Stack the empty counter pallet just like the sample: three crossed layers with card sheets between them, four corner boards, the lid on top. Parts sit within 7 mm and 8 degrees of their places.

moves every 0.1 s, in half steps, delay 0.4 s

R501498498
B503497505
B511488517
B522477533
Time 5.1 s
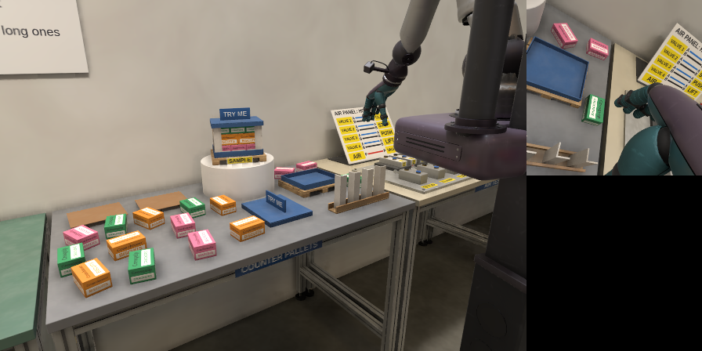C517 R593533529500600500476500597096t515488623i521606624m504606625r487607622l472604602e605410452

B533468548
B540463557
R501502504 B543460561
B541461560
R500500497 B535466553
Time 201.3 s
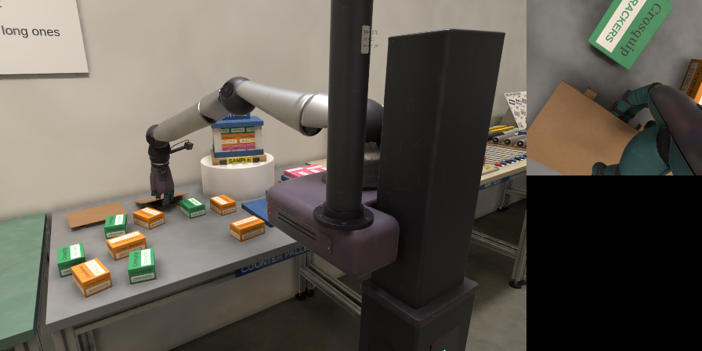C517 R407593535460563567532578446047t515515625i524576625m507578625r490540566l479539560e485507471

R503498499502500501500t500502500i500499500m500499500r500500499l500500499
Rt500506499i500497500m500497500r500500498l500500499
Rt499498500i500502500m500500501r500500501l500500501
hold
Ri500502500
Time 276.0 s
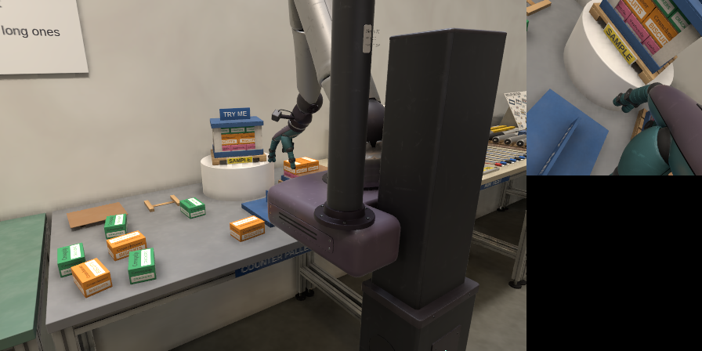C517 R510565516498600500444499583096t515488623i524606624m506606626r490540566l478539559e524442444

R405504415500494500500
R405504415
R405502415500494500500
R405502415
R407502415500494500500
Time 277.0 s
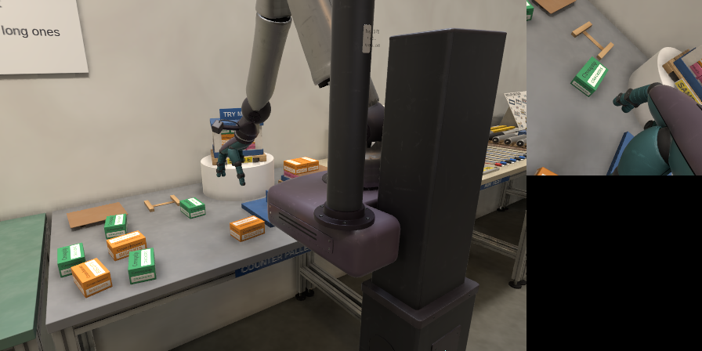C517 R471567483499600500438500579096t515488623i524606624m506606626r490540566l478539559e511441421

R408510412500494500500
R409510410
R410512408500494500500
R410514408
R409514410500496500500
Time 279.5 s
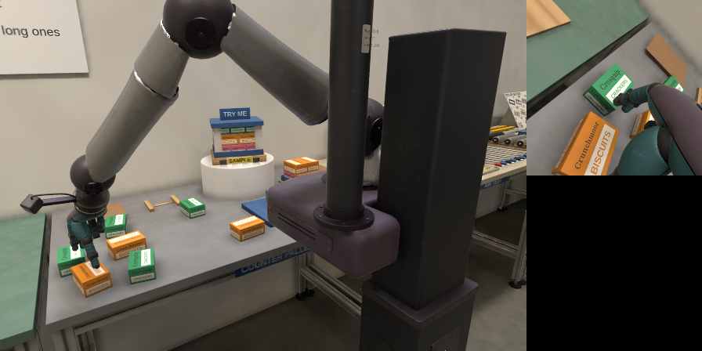C517 R397588416500600500431500572096t515488623i524606624m506606626r490540566l478539559e479476376

hold
R504500501
hold
hold
R504498501
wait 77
R502504501t500502501i500497501m500497500
R503510499
R503518499
R503524499
R503530499501498503500
R501532496
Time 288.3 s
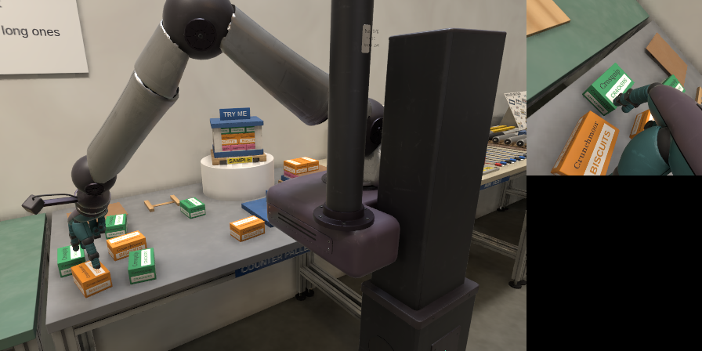C517 R398589417500600500431500572096t515489623i524605625m506605626r490540566l478539559e479476376

R501532496
R501528496
R501524498
R503518499
R502512501
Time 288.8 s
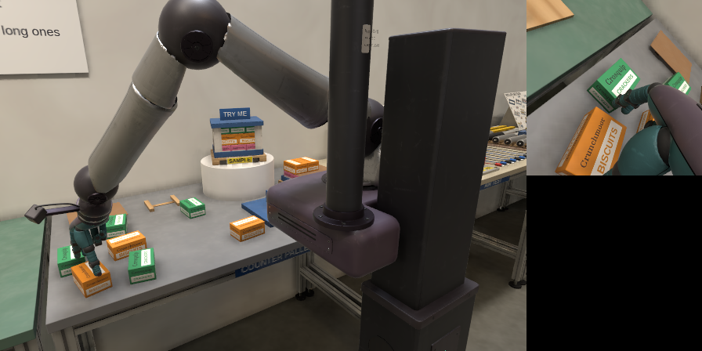C517 R398594416500600500431500572096t515490624i524603625m506604626r490540566l478539559e477481374

hold
hold
hold
hold
R503498499t500505501i500494501m500496500
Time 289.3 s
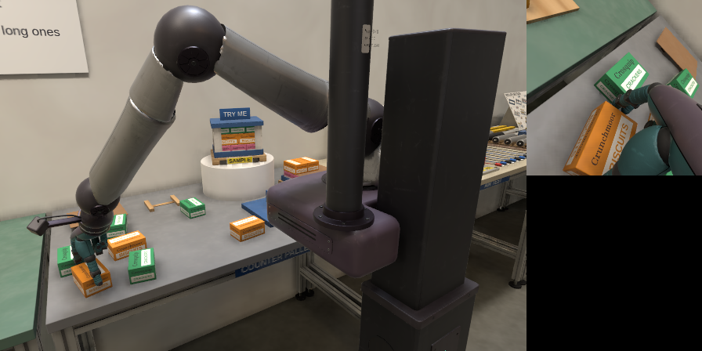C517 R397598416499600500430499572096t515490624i524603625m506604626r490540566l478539559e476484373

hold
Rt500505500i500495500m500496500
Rt500504500i500497500m500496500
Rt500504500i500502500m500495500
Rt500499500m500495500
Rt500501500i500501500m500500499
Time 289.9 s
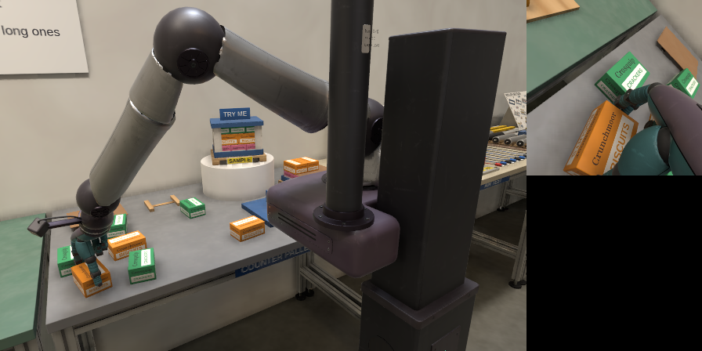C517 R398599416499600500430499572089t515495625i524597626m506600626r490540566l478539559e476484373

R502498501t500506501i500497500m500499500
Rt500512501i500495500m500497500r500500497l501500498
Rt500513501i500494500m500494500
Rt500511501r500500497l501501497
Rt500511501i499493501m500492500r500500497
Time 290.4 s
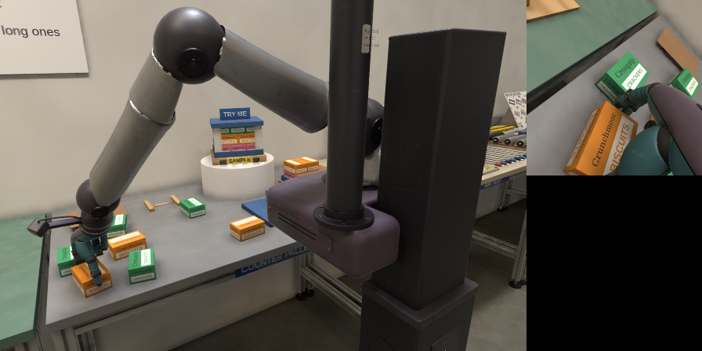C517 R398599416499600500430499572086t515497624i524598626m506597625r490540566l478539559e476484373

Ri499494501l501500498
Rr500500497l500500498
Rl500500498
Rr500501497l500500498
hold
R502492501r500501498l500501498
R502484501
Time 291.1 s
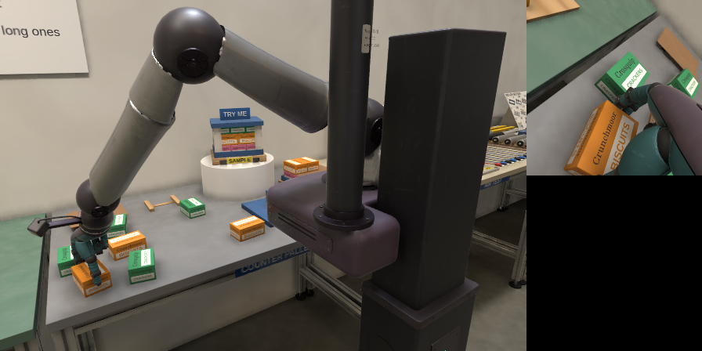C517 R397599416499600500430499572082t515499625i523596625m506596625r490540559l479540554e476484373

R502472501e506478513
R503460499r500501499l500501499
R503440499
R504422501
R519408518
R539406537
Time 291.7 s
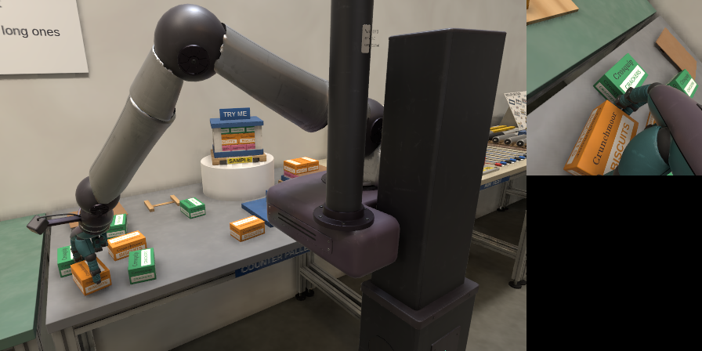C517 R397595416499600500430499572082t515499625i523596625m506596625r490542557l478541552e477481374

R561418559
R574436573500502500500
R586454582
R593468585
R596476588500502500500
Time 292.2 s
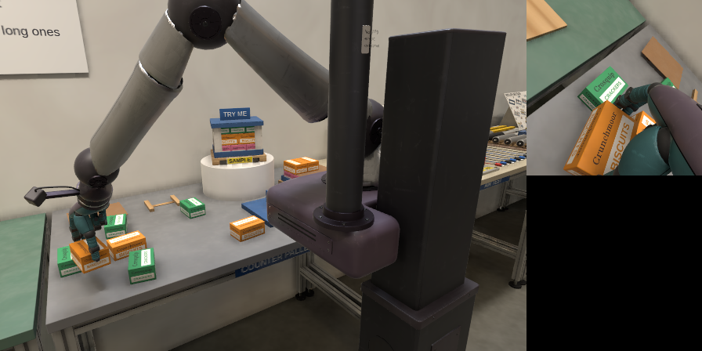C517 R401581419499600500430499572082t515499625i523596625m506596625r490542556l478541551e484467379

R596480588500504500500
R596484588
R596484588501504498500
R595486585
R594488587501504498500t499511501i500495501r499501499
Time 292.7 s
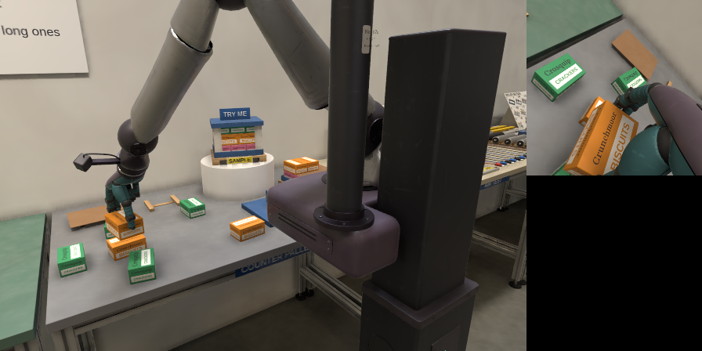C517 R418572436499600500431499573082t515499625i523596625m506596625r490542556l478541551e492456386

R594486587
R595484585500504500500
R595484585500504500500
R595488585500504500500
R597490586500504500500
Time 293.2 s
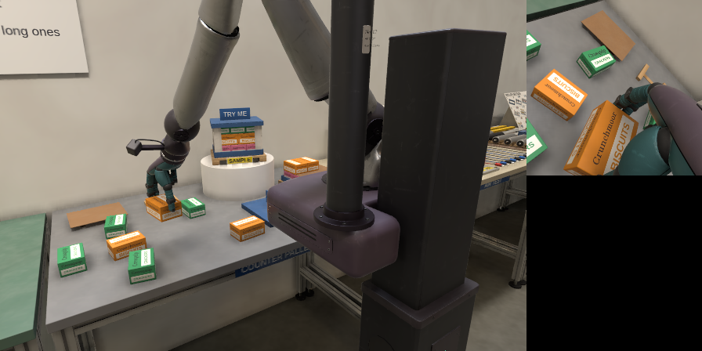C517 R437570453500600501433499574082t515499625i524596626m506596625r490543556l478541551e498449397

R598492584500504500500
R601492581500504500500
R602492580500504500500e543482569
R602490580500506500500
R602490580
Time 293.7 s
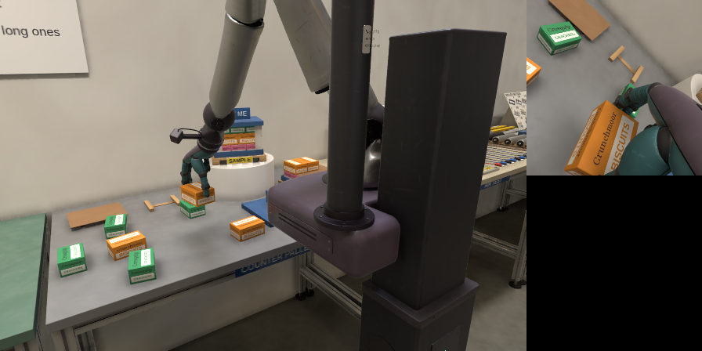C517 R456568470500600501435499576082t515499625i524596626m506596625r489543556l478541551e505443411

R602490580500504500500
R603492582500504500500
R603492582500504500500e548496558
R603492582500506500500
R604492580
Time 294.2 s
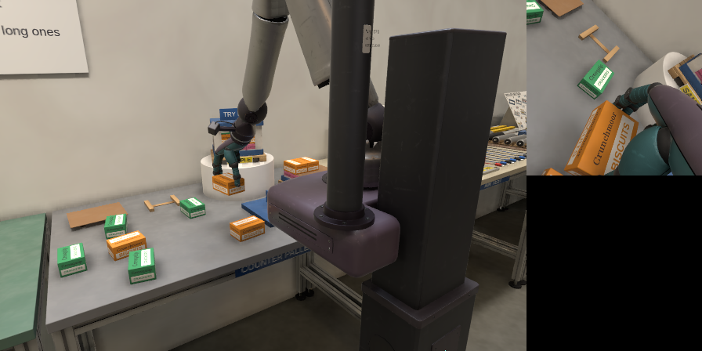C517 R476566486500600500437500578082t515499625i524596626m506596625r489543556l478541551e515440425

R604492578501506498500
R604490578
R602490580500504500500t501511501
R599490581500504500500
R597492580500504500500
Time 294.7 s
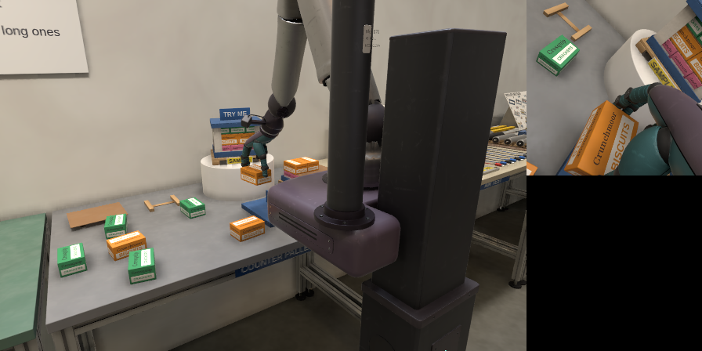C517 R496565503500600500440500580082t515499625i524596626m506596625r489543556l478541551e524440436

R600492579500506500500
R601494577
R602494578503504499500
R599494581503504499500
R595492585
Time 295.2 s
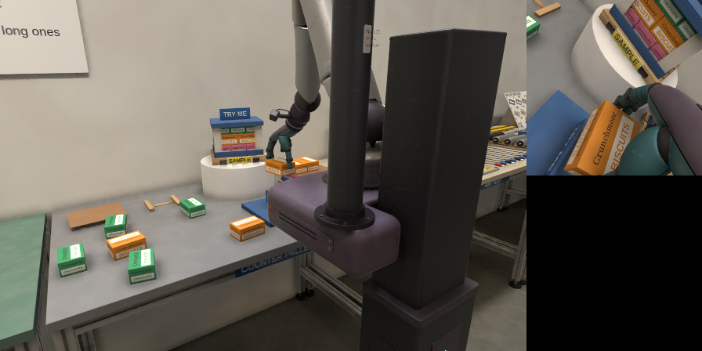C517 R516563519500600500442500582082t515499625i524596626m506596625r489543556l478541551e528443446

R588492593500504500500
R578494600500504500500
R567496607500504500500
R557498611500504500500
R547500614502504501500
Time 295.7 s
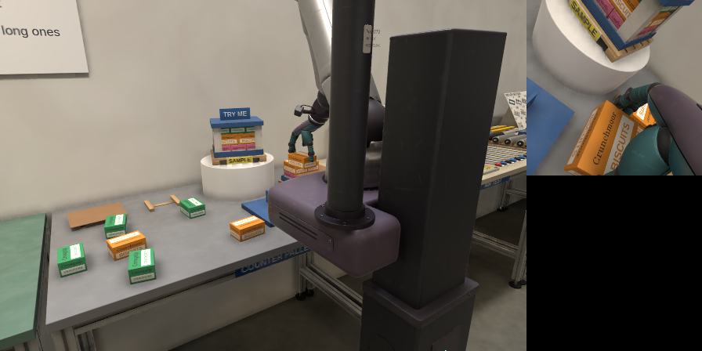C517 R536562535501600501445500583082t515499625i524596626m506596625r489543556l478541551e531449459

R539502617
R534502619503504499500
R529500621
R527500621
R525504616502502501500
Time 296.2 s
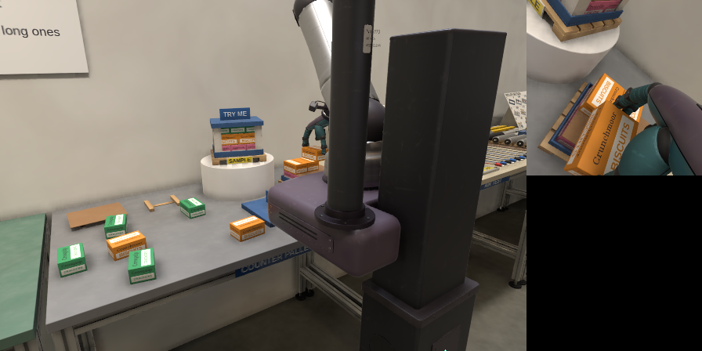C517 R549562558500600500447500585082t515499625i524596626m506596625r489543556l478541551e533461474

R522514606
R516536578502502501500
R510556549
R504562523
R501556509
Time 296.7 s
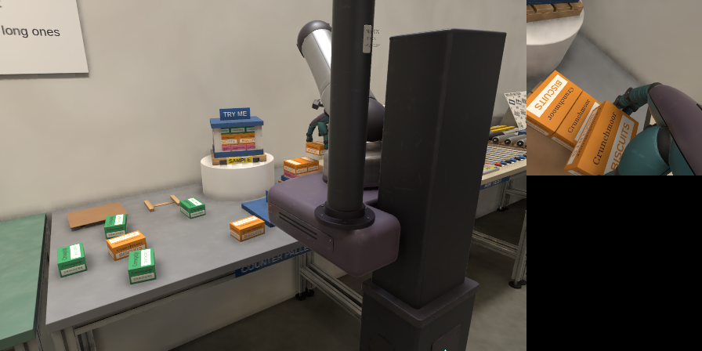C517 R555563582501600500448500585082t515499625i524596626m506596625r489543556l478541551e538480487

R499542502
R500530500
R501516498
hold
hold
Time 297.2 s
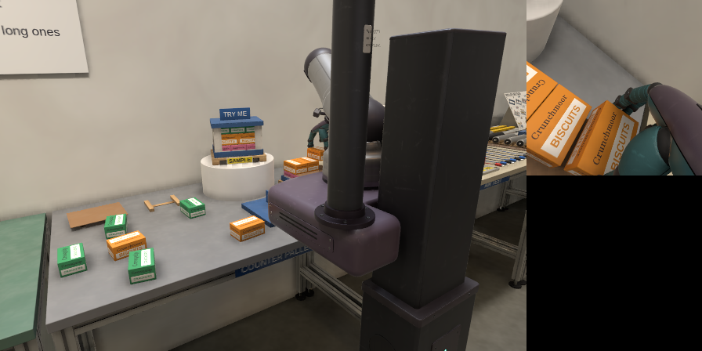C517 R557574591501600501449500586082t515499625i524596626m506596625r489543556l478541551e542491493

R499498497
hold
hold
hold
hold
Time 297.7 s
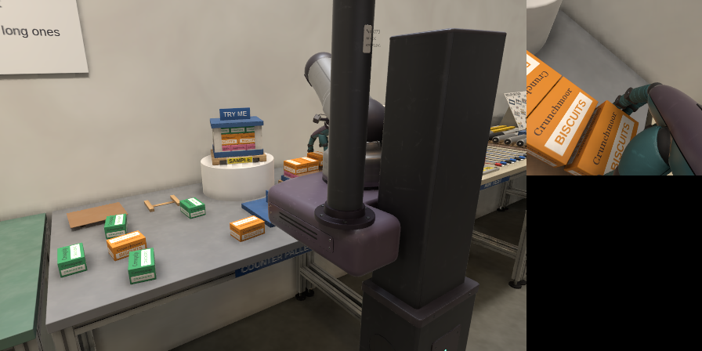C517 R557577591501600501449499586082t515499625i524596626m506596625r489543556l478541551e542492493

R498496495
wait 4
R499502497
R499506497
R496510499499502497500
R496510499
R496508499
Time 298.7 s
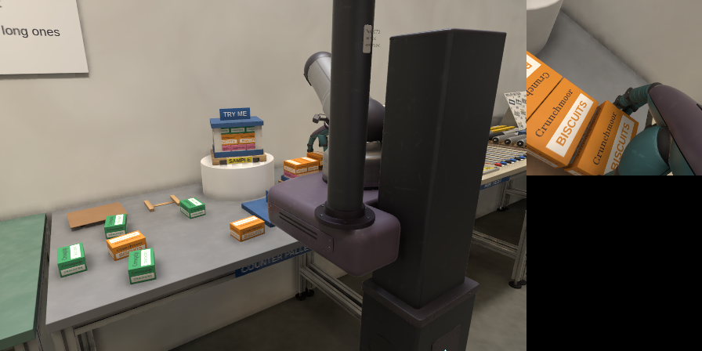C517 R557577591501600501449499586082t515499625i524596626m506596625r489543556l478541551e542492493

R497508497
R497508497
R496510499
hold
hold
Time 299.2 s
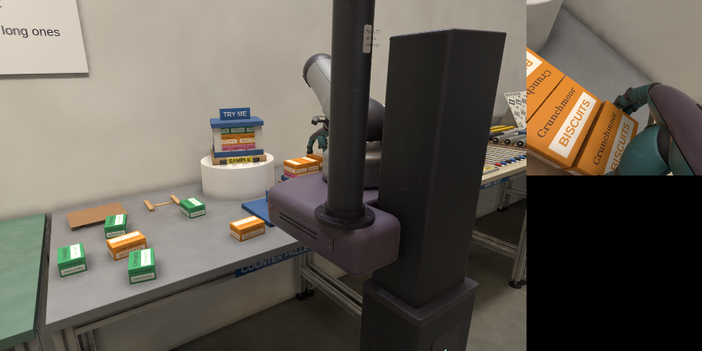C517 R556579591502600501449500586082t515499625i524596626m506596625r489543556l478541551e541493493

hold
hold
Rt500505500i500497500m499497500
Rt500499500i500499500m500499500
Rt500498500i500502500m500502500
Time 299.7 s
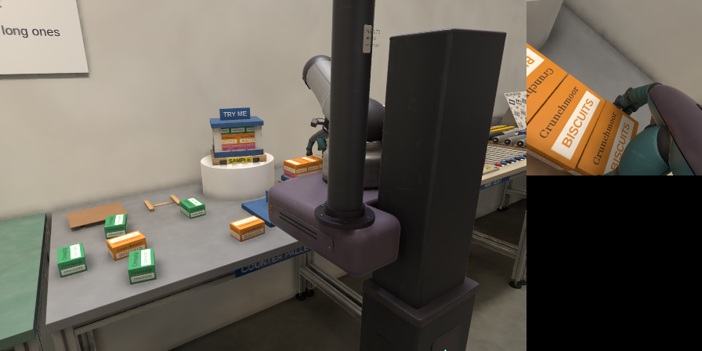C517 R556580591502600501449500586082t515499625i524596626m506596625r489543556l478541551e541494494

Rt500496500i500505500m500505500
Rt500492499i500506500m500511500r500499502l500499502
Rt500492499i500505500m500509500r501497503l501497503
Ri500504499m500505500r500498506l501498505
Ri500503499r500499503
Rr500500502l500500503
